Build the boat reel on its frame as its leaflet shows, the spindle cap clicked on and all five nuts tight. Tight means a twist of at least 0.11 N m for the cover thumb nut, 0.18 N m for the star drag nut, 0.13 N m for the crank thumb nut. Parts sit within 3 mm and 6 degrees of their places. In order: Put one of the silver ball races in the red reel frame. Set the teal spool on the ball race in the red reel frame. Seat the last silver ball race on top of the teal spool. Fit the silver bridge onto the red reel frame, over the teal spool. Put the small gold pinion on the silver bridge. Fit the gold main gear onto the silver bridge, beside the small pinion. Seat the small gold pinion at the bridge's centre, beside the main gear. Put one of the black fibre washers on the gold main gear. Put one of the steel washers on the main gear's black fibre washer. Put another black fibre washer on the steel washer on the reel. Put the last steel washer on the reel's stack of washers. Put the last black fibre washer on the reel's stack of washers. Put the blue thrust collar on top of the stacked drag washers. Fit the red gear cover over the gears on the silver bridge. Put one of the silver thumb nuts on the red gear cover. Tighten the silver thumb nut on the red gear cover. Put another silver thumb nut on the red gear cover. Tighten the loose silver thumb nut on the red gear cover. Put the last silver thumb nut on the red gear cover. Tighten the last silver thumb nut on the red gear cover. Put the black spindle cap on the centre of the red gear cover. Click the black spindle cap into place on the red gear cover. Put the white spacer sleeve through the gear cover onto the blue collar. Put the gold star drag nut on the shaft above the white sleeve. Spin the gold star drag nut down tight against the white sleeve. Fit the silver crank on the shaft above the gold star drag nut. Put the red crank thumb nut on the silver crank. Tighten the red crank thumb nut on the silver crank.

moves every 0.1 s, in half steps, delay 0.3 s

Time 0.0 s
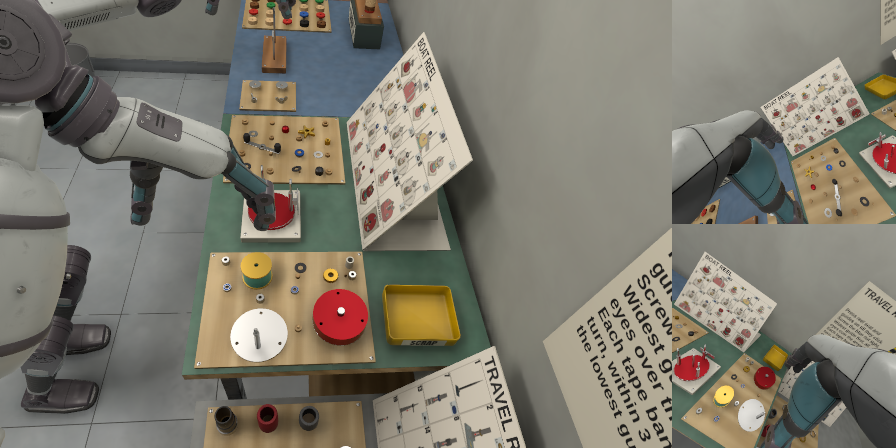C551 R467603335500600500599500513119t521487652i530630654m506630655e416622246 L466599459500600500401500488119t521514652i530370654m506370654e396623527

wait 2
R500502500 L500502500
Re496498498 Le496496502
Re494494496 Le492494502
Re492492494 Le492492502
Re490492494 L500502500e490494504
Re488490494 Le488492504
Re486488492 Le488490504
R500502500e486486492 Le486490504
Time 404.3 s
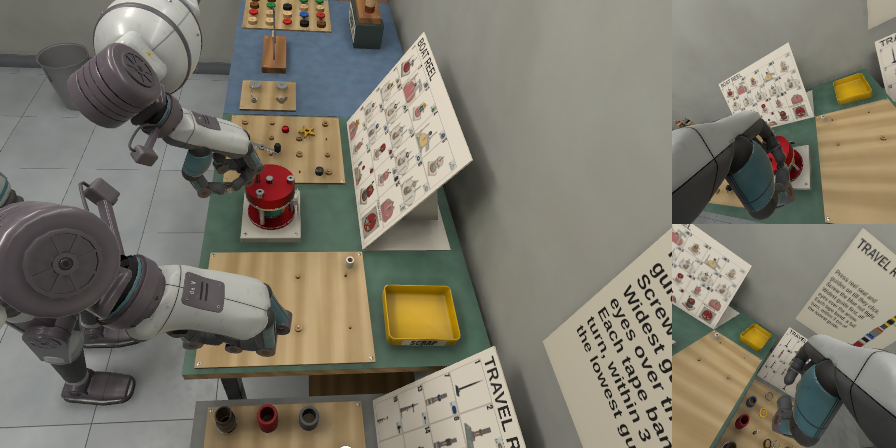C551 R480626302500600500600500507010t524537633i526579635m509555592e373544221 L465639379501600499414500449002t524458633i527427635m509444579e425601478

L531508592500462502500e498454550
L529512580500466502500e498456540
L525514564502472502500e500456530
L514516542502482502500e502466518
L506518522500490500500e504478508
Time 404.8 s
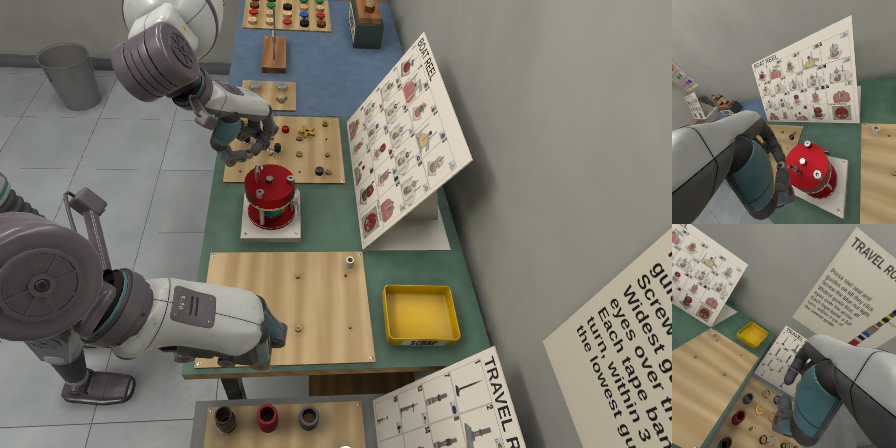C551 R479625299500600500600500507010t524537633i526579635m509555592e369544220 L471638399500600499434500425002t524458633i527427635m509444579e430582489

L502512508e504488502
Lt500497499i500504498
Lt500498500i500502499m500500501
L500500500m500501503
hold
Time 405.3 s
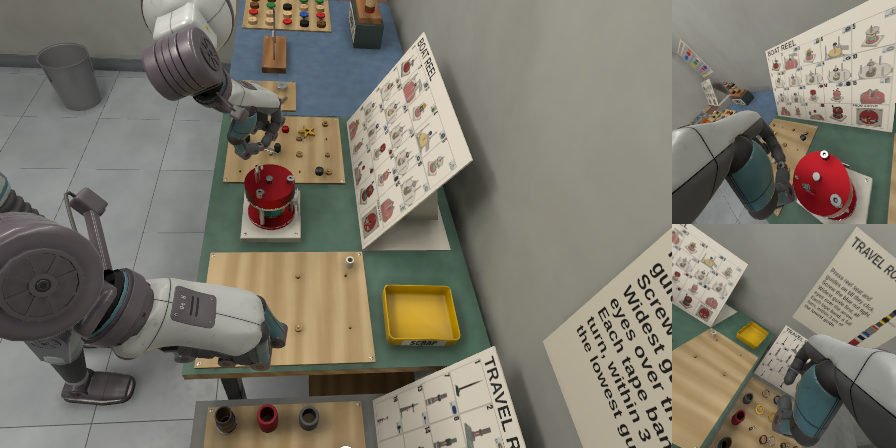C551 R479625298500600500600500507010t524537633i526579635m509555592e369544220 L474642407500600499444500417002t524458633i527427635m509444579e430574494

L500506500m500501503
L500512498e506490494
L500524496e510480490
L502532498i500503499m500500501e512474490
R500500500 L500538500e512476490
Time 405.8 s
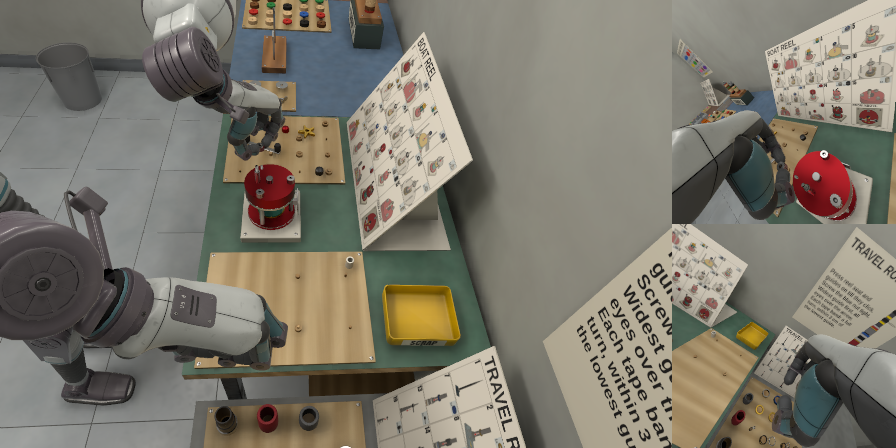C551 R479625299500600500600500507010t524537633i526579635m509555592e369544220 L474643407500600499444500417002t524459634i527427635m509445582e430574494

L500536500e510486490
L500528500500500500500t501496498i501504498m500500499e504498492
L500522500i501503498m500499498
L500514502t500497499i500503499m500500499
hold
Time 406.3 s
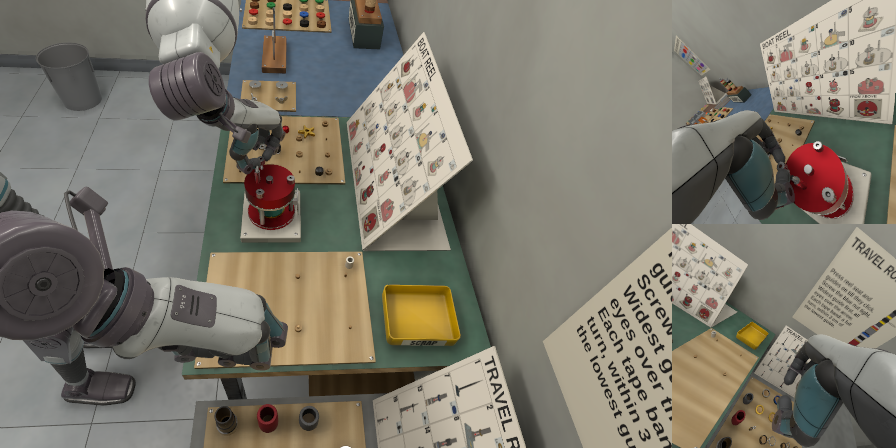C551 R479625299500600500600500507010t524537633i526579635m509555592e369544220 L474651406500600500444500417002t524459634i527427635m509445583e433569492

Lm500500501
Lm500500501
hold
L498502500
L500508500
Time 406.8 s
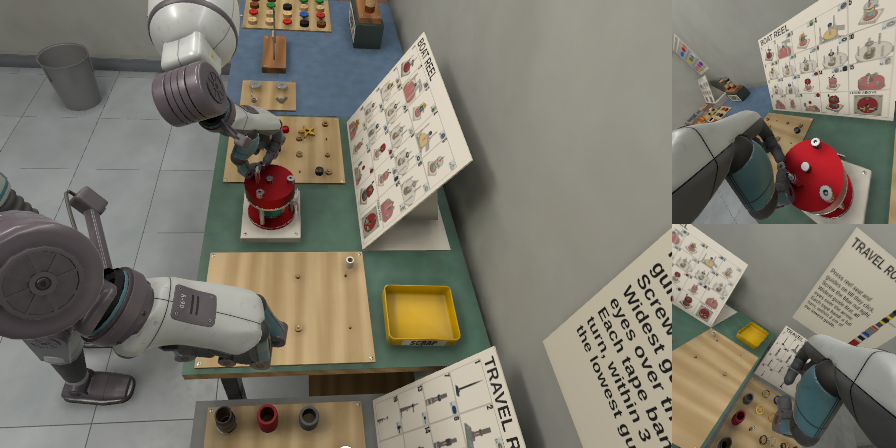C551 R479625299500600500600500507010t524537633i526579635m509555592e369544220 L474654407500600500444500417002t524459634i527427636m509445583e433570491

L500508500500518500500
L500506500500544500500
L500502502500562500500t500497499e488462542
L498502502500568500500t501496499i501503499m500500498
L498502502500568500500t501496498i501504498m500500497e478458552
L500502504500568500500m500500497
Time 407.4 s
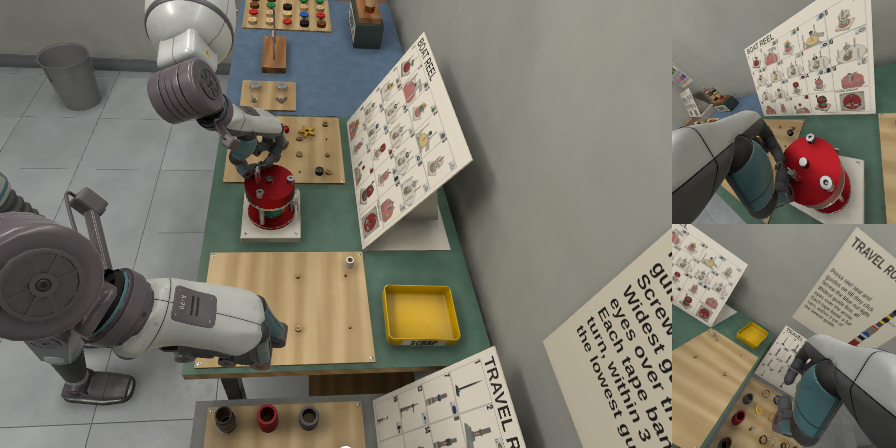C551 R479625299500600500600500507010t524537633i526579635m509555592e369543220 L475655406500600500428500430001t524458633i527427635m509445584e432569494

L500500504498568500500t500496499i500504499m500499497e470462558
L500500504496568500500
L502500506496568500500e468462554
L502500506498568500500t500497499i501504499
L502500508498568500500t499497499e474458540
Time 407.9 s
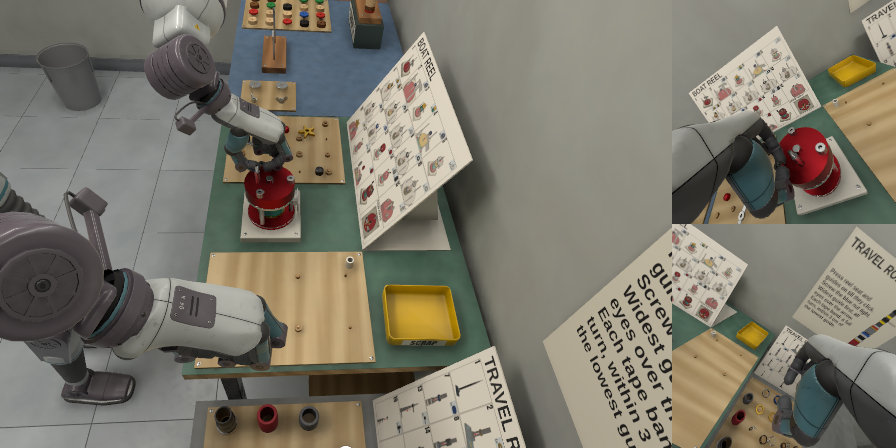C551 R479625298500600500600500507010t524537633i526579635m509555592e369543220 L475655406500600501401500486000t525455632i527430634m509444580e427558506

L502500506498568500500t499496499e480452530
L504500508496552500500i500504499
hold
L504500506t499496498
Li501505498
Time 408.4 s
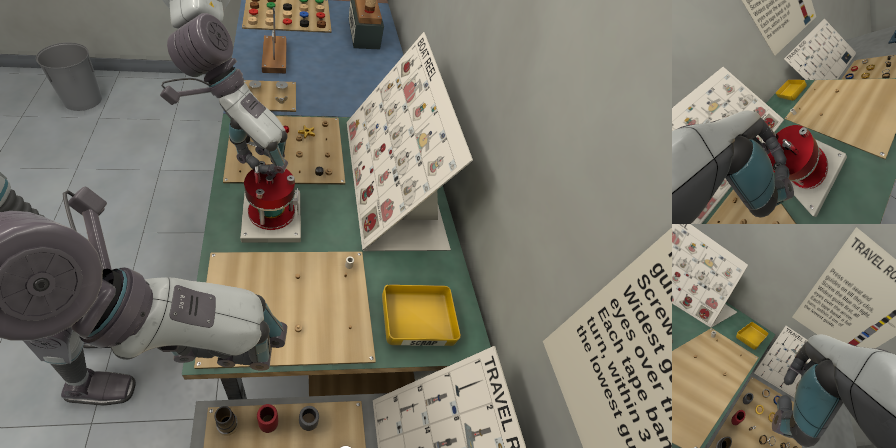C551 R479625298500600500600500507010t524537633i526579635m509555592e369544220 L475655406501600502411500545000t525453632i528431634m509444579e421547515

hold
L504500506500500500500t500498499i501502499
Lt500499500i500501500
Lt500500499i499500500
Lt499501500i499497500m500501503
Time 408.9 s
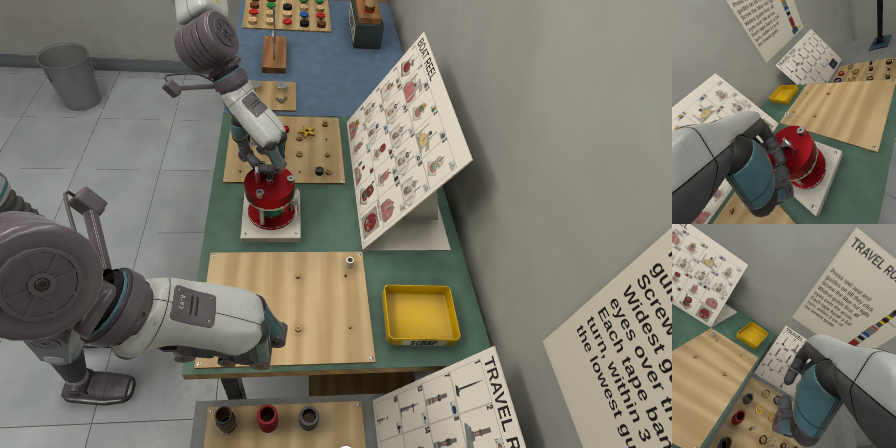C551 R479625298500600500600500507010t524537633i526579635m509555592e369543220 L475655406500600500413500550000t525454632i528431635m509444579e420545517

Lt499503500i499495500m500501506
Lt499506501i499493500m500501508
L502502504t499507501i499493500m500501508
Lt499503500i499496500m500500507
Li500498500m500500505
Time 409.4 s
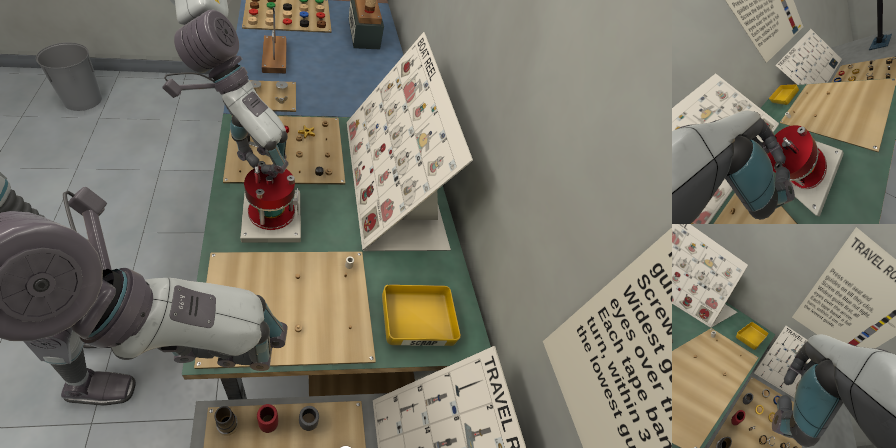C551 R479625299500600500600500507010t524537633i526579635m509555592e369543220 L475655406501600500413500550001t525458633i527426635m509445583e420545517

hold
Lm499500502
hold
hold
hold
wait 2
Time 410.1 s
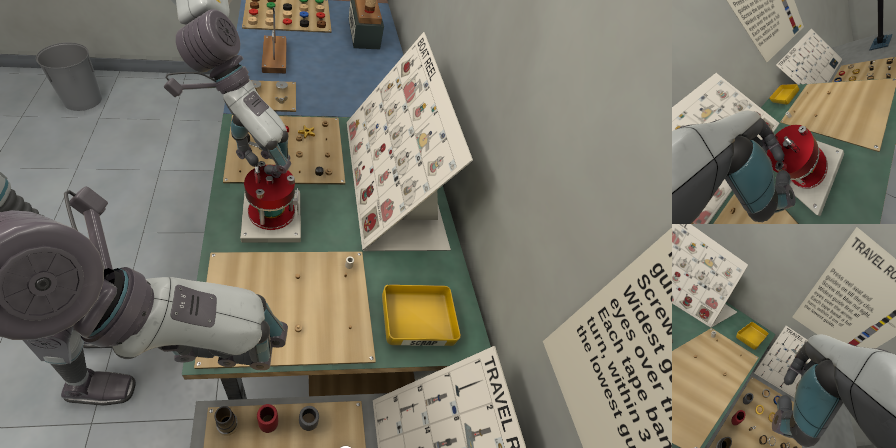C551 R479625299500600500600500507010t524537633i526579635m509555592e369543220 L475655407501600500413500550008t524462633i527421635m509446592e420545517

L502502500500494502500
L502502500500460502500e506528490
L498502500502420502500
L496502500502400500500e528564456
L496502500502398498500
L496502498502398498500e543554426
L496502498504398500500
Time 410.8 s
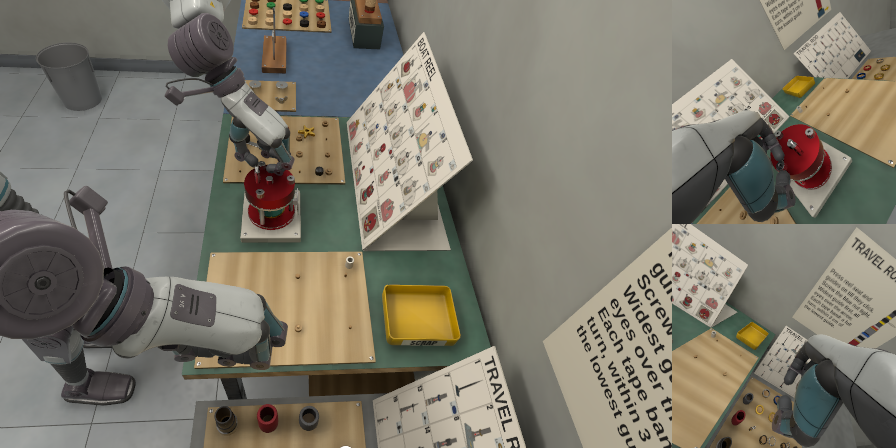C551 R479625299500600500600500507010t524537633i526579635m509555592e369543220 L475655407499600500403499523008t524462633i527422635m508446592e421551515

L496502498504398500500e539558414
L496502496504404502500
L496502496504438502500t500497500i500503500
L498502498t500496500i500504500
L500502500504496500500t500496500
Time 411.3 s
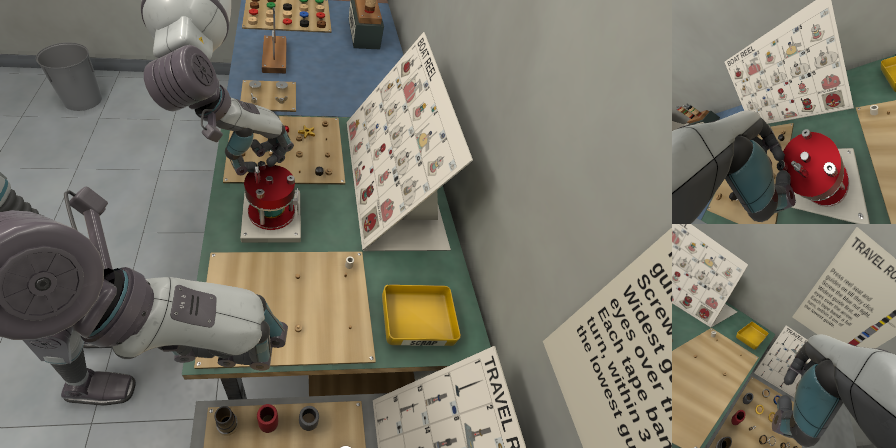C551 R479625299500600500600500507010t524537633i526579635m509555592e369544220 L474655407500600498423499436008t524462633i527422635m508446592e430566498

Lt500497501i500504501
Lt500498499i500502499
Lt501490495i501510495m500500497
Lt502482491i503517491m500501496
hold
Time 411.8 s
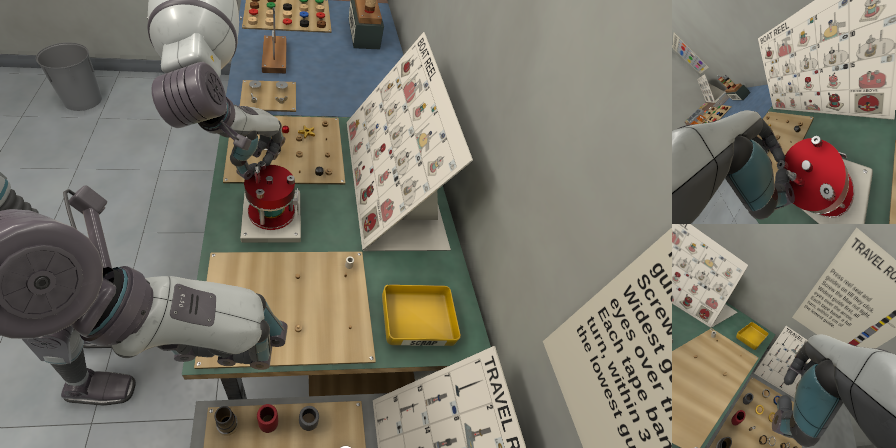C551 R479625299500600500600500507010t524537633i526579635m509555592e369544220 L474655407500600500444500417003t524458633i527425635m508446593e432572492

L502498500500522500500t502487495i502512495m500500496e498478514
L502498502500562500500t503490496i502509496m500500496
L504498502500592500500t503494498i501505498m500500496e477442568
L504500502498602500500t503497499i501503499m500500496e469438578
L504500502498602500500m500500496
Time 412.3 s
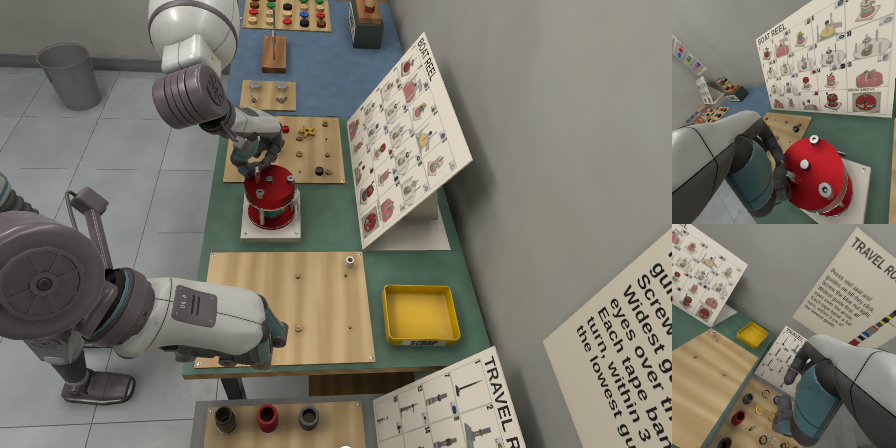C551 R479625299500600500600500507010t524537633i526579635m509555592e369544220 L474655407500600500439500421000t522453631i528431633m508446589e432570492

L504500502498602500500t502497500i500501500m500500496e457446578
L504500502496604500500t501497499m500500497
L504500502496604502500t500498500i499500501m500499499e466436554
L504500506496580500500t499500500i499499501m500499501
L506500508496540500500t499502500i499497500m500500505
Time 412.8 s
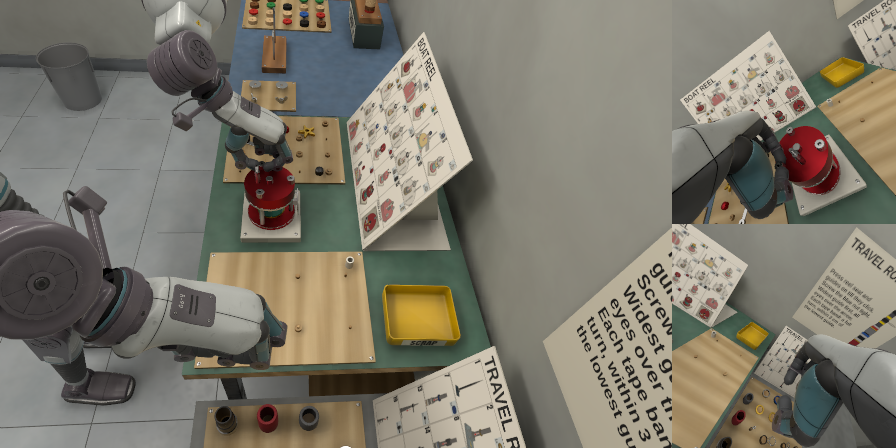C551 R479625299500600500600500507010t524537633i526579635m509555592e369544220 L475655406500600502400500497000t524455632i528430634m508446582e425555509

Lt499505500i499494500m500501509
L506502506t499505500i499494500m500501510
Lm500500507
Lm500499504
hold
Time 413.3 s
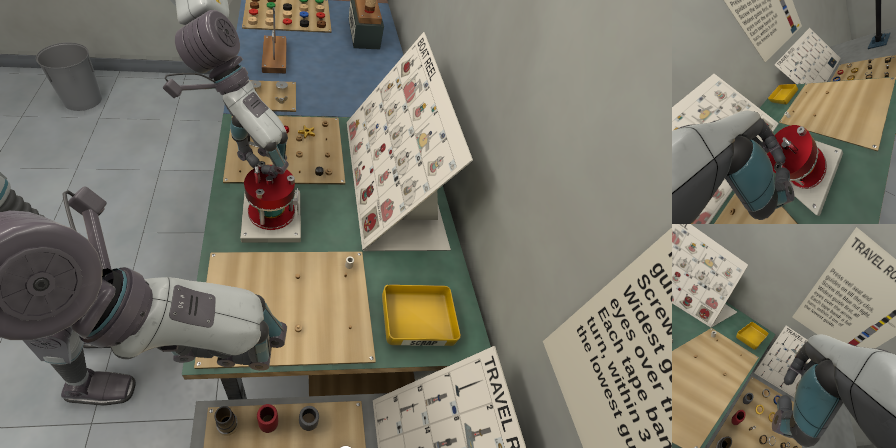C551 R478625299500600500600500507010t524537633i526579635m509555592e369544220 L475655406500600501414500551000t525457633i527427635m508446584e421545516

hold
L498502500500478500500e502516496
L498502502500438500500
L496502502500408500500e520562466
L496502500502398500500
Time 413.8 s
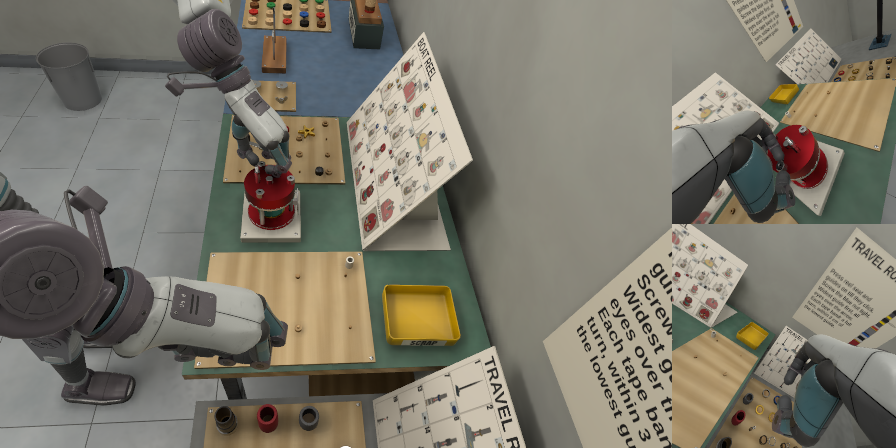C551 R479625299500600500600500507010t524537633i526579635m509555592e369544220 L476655407500600500414500550008t524462633i526422635m509446593e420545517

L496502498502398500500e543556428
L496502496504398500500
L496502496504396500500e541556414
L496502496504396500500
L496502498506420500500t500497500i500501500
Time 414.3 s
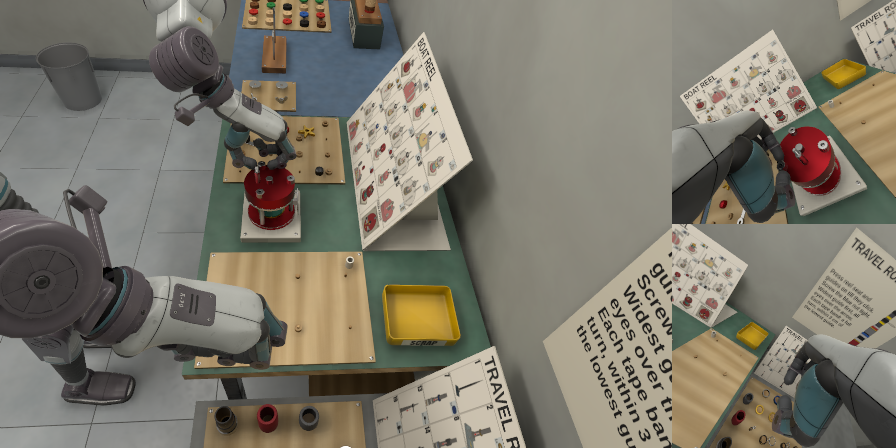C551 R479625299500600500600500507010t524537633i526579635m509555592e369544220 L475655407499600498403499477008t524462633i526422635m509446593e425559508

L494504498506460502500t500494500i500505500e514524460
hold
Li500504501
Lt501496498i501504498m500500499
Lt502488494i502511494m500500496
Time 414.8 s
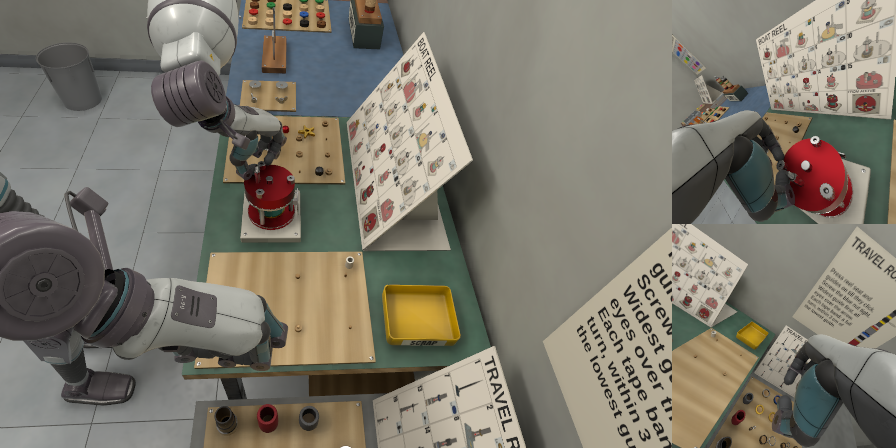C551 R479625299500600500600500507010t524537633i526579635m509555592e369544220 L474655407500600499442499418006t524461633i526422635m509446593e432572492

L502502498500506500500t503481490i503517490
L504500498500542500500t503485493i503514493m500500496
L506498500498580500500t503488495i502510495m500500496e482450558
L508496498498598500500t504492498i501507498
L508496496500602502500t504495499i500504499m500500496e467440574
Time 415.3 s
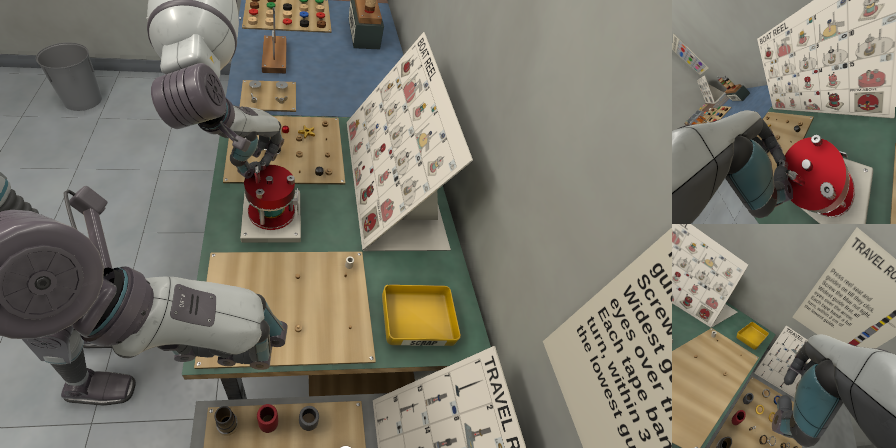C551 R479625299500600500600500507010t524537633i526579635m509555592e369544220 L474655407500600500442500418000t523453631i528430633m509445590e432571492

L506498494500604502500t503496499i500503499m500500496e463440574
L506500492498604500500t503497500i500502500e461442568
L504500494496604502500t503498500i500502500m500500496e466442556
L502500496496596502500t504498500i500501500
L502500500498560500500t503499499i500499500m500500501e488460518
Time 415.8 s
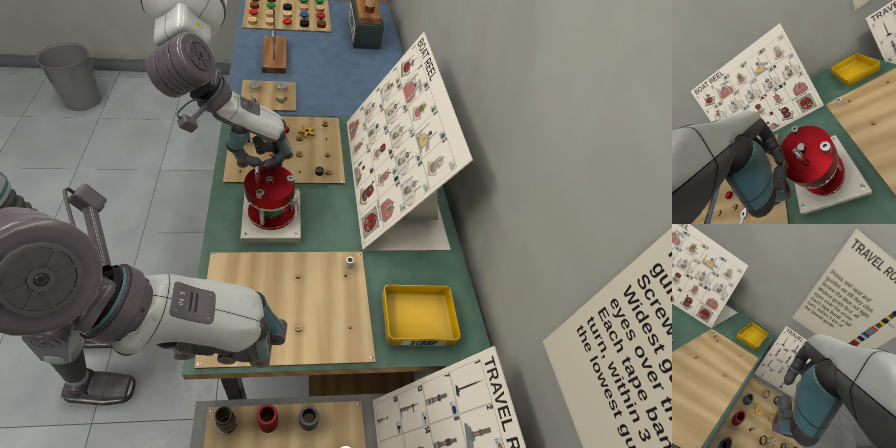C551 R479625299500600500600500507010t524537633i526579635m509555592e369543220 L475655408500600502401500488000t521453632i527430634m509445585e425557509

Lt502503500i500495501m499501507
L504500502t501506501i499493501m499502510
Lt500506501i499493501m500500509
Lt500503500i499496500
hold
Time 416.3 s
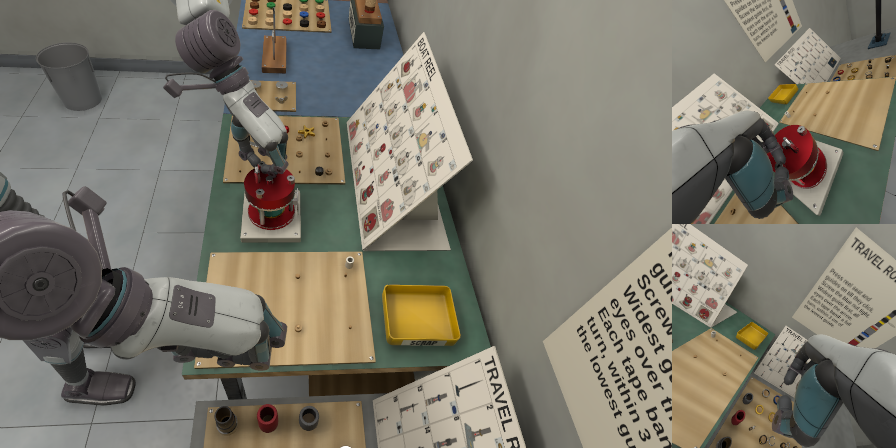C551 R479625298500600500600500507010t524537633i526579635m509555592e369543220 L475655406500600501414500551000t524456633i527428635m509445584e420546517

hold
hold
hold
L498502502500460500500e502532496
L496502502500418500500e512560480
L494504500500398500500e526568458
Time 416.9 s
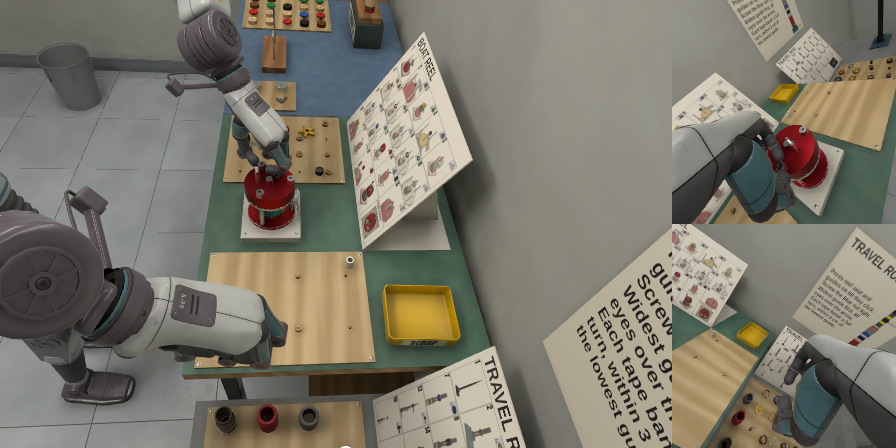C551 R479625299500600500600500507010t524537633i526579635m509555592e369543220 L476655407500600500413500550008t524462633i526421635m509445593e420546517

L496502500500396500500
L496502498502396500500e541558426
L496502498504398500500
L496502496506398500500e539558412
L494502496506404500500
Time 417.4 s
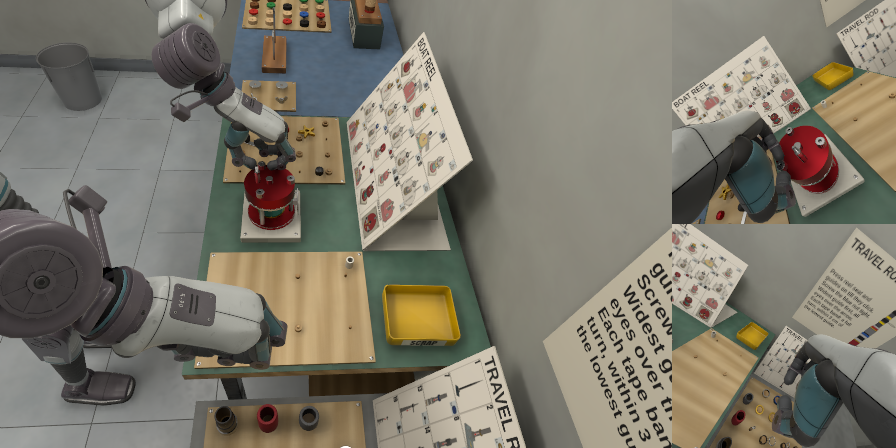C551 R479625299500600500600500507010t524537633i526579635m509555592e369543220 L475655407499600498401499486009t524462633i526421635m509445593e424559510

L496502496506438500500t500495500i500503501
Lt500494500i500505500
hold
Lt500499499i500501499
Lt501492496i501507496m499500498
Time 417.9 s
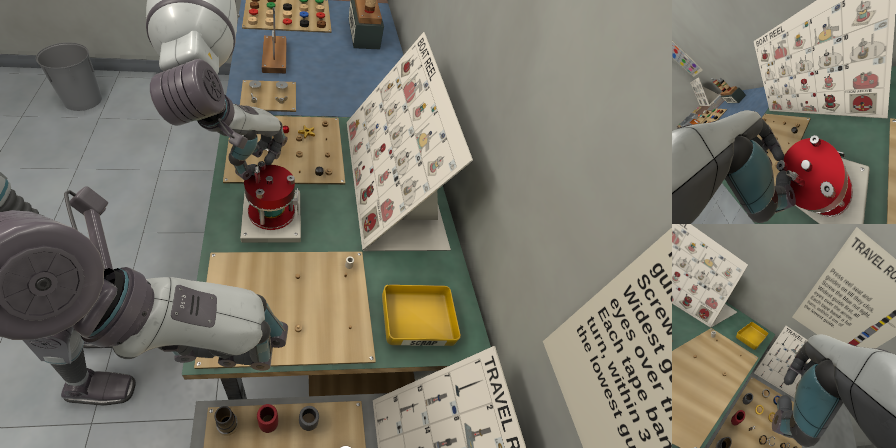C551 R479625298500600500600500507010t524537633i526579635m509555592e369544220 L474655407501600499442499418008t524462633i526422635m509445593e431573493

Lt500501500i500501500m499500500
L502500500500522500500t500499500i500501500e498480516
L502500502498562500500t501493497i501507497m500501498
L504502502498590500500t502483492i503515492m500501496e479442570
L502500504498602500500i503514493
